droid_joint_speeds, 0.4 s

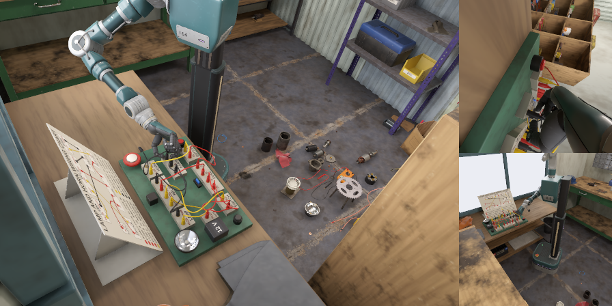R joints 42 37 -88 107 -132 8 104, 431 115 838, 74 50 -45, -56 83 0, 9, tips 18 30 107, 18 64 108, 6 44 75, -10 40 66, -21 40 59. Torso joints 736. Base. Camera 1112 546 1791, -64 -19 -74, -43 89 14

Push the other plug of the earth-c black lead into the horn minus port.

[-0.11, 0.10, 0.17, 0.21, -0.02, 0.16, -0.02, 0.91, 0.000, 0.000, 0.000, 0.000, 0.000, 0.000, 0.000, -0.003, -0.002, 0.000, 0.000, 0.000, 0.000, 0.000, 0.000, -0.009, 0.000, 0.000, 0.000]
